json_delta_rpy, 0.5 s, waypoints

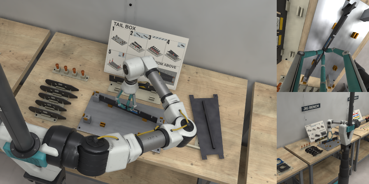R 489 -194 73, -7 4 -100, -99 15 7, 9, tips 0 -5 199, 12 7 200, -11 7 201. Base. Camera -379 -410 1446, 57 11 -81, 27 -96 6

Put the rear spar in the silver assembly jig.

{"arm": {"position": {"x": -0.1, "y": 0.4, "z": -18.0}, "rotation": {"roll": 0.0, "pitch": -0.1, "yaw": 0.0}, "grip": 0.00, "thumb": {"thumb_x": 0.0, "thumb_y": 10.1, "thumb_z": -3.8}, "index": {"index_x": -3.1, "index_y": -7.0, "index_z": -1.8}, "middle": {"middle_x": 4.3, "middle_y": -8.0, "middle_z": -2.2}}, "base": {"forward": 0.0, "left": -0.1, "turn_left": 0.0}}
